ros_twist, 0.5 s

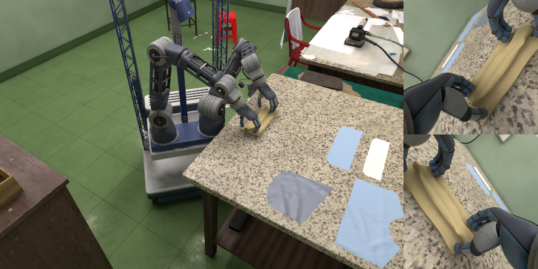R 507 233 782, 3 3 -100, 63 78 4, 46, tips 12 10 105, 18 68 105, 3 69 105, -10 69 102. L 399 349 782, 3 1 -100, -82 -57 -3, 46, tips 13 -10 105, 18 -69 105, 3 -69 105, -11 -69 102. Camera 1387 -137 1602, -72 13 -68, 20 98 -3

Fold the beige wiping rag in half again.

right_twist: {linear: {x: -0.036, y: -0.033, z: -0.003}, angular: {x: -0.05, y: 0.04, z: 0.00}}
right_gripper: {position: 0.046}
right_thumb: {thumb_x: 0.000, thumb_y: 0.000, thumb_z: 0.000}
right_index: {index_x: 0.000, index_y: 0.000, index_z: 0.000}
right_middle: {middle_x: 0.000, middle_y: 0.000, middle_z: 0.000}
right_ring: {ring_x: 0.000, ring_y: 0.000, ring_z: 0.000}
left_twist: {linear: {x: -0.036, y: -0.033, z: -0.002}, angular: {x: -0.03, y: 0.06, z: 0.00}}
left_gripper: {position: 0.047}
left_thumb: {thumb_x: 0.000, thumb_y: 0.000, thumb_z: 0.000}
left_index: {index_x: 0.000, index_y: 0.000, index_z: 0.000}
left_middle: {middle_x: 0.000, middle_y: 0.000, middle_z: 0.000}
left_ring: {ring_x: 0.000, ring_y: 0.000, ring_z: 0.000}
